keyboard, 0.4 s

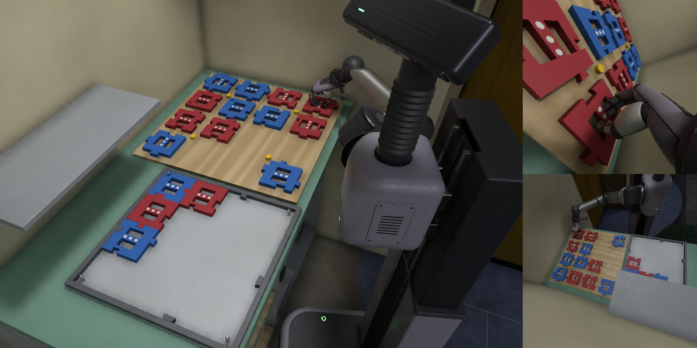R 209 806 1211, 8 98 17, -92 0 38, 18, tips 9 23 104, 18 55 105, 4 53 105, -9 36 47. Base. Camera 1655, 0 69 73, 100 0 0

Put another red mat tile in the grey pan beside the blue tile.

> f1 x6 thumb 4 5 0 index 2 -5 0 middle 1 -4 0 ring 1 -2 9
